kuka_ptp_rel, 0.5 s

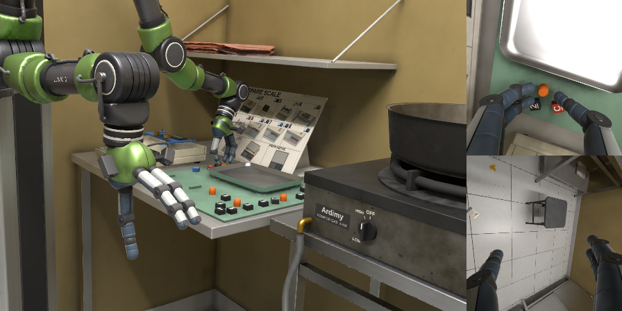R joints 35 -22 118 0 -100 0, 336 -398 148, 48 -34 -81, 66 -47 58, 126, tips 0 -75 146, 12 74 147, -12 74 147. L joints 55 18 59 3 -111 5, 328 567 43, 5 8 -100, -51 -86 -10, 29, tips 0 24 145, 12 -23 147, -12 -22 146. Torso joints 843. Base. Camera 498 -1076 423, -8 97 -21, 99 9 5

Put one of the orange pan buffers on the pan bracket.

L: PTP_REL {A1 0.00, A2 0.68, A3 -2.69, A4 -0.02, A5 2.02, A6 -0.10}
L: GRIP(19.2)
L: SET_thumb({thumb_x 0.0, thumb_y -7.4, thumb_z 0.0})
L: SET_index({index_x 0.0, index_y 8.0, index_z 0.3})
L: SET_middle({middle_x 0.0, middle_y 6.5, middle_z 0.9})
